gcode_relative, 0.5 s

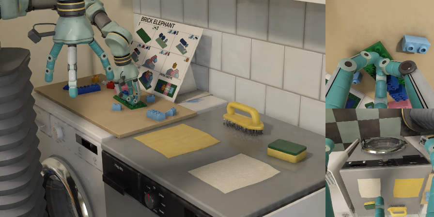R 400 -377 318, 0 0 -100, 0 100 0, 142, tips 0 -82 147, 71 41 147, -71 41 147. L 500 285 39, 13 10 -99, -91 -37 -16, 0, tips 0 -2 143, 9 -4 147, -9 -2 147. Base. Camera 554 -1562 664, 3 94 -34, 100 -4 -3

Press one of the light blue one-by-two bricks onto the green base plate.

T2 G91 G1 X0.6 Y-1.4 Z27.8 A-5.8 B7.7 C-0.4 S16.0
T2 M100 (thumb) 0.0 30.9 13.1
T2 M100 (index) 31.3 -18.0 20.1
T2 M100 (middle) -32.4 -17.7 20.2
